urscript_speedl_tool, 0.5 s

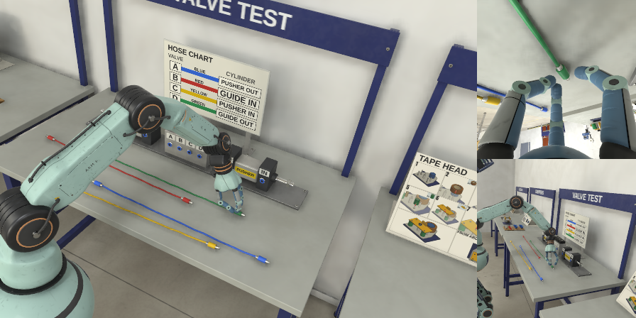R 95 997 1035, 34 91 -23, 94 -32 12, 22, tips 0 -10 147, 34 20 147, -7 4 147. Base. Camera 1032, 6 60 80, 99 -11 0

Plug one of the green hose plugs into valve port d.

speedl(in_tool([0.010, -0.008, 0.031, -0.01, -0.02, 0.00]), a=5)
rq_move(216)
set_thumb([0.000, 0.000, 0.000])
set_index([0.000, 0.000, 0.000])
set_middle([0.000, 0.000, 0.000])
set_base([0.000, 0.000, 0.000])
